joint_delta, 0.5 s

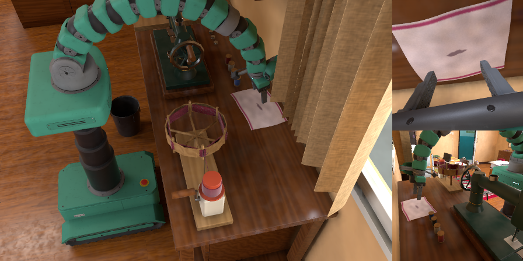R joints 8 21 3 16 2 14 -22, 724 -126 82, 21 3 -98, -12 99 0, 72. Torso joints 345. Camera 257 -1097 1118, 13 62 -77, 98 -21 -1

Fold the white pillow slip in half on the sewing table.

R499503501500502494497500
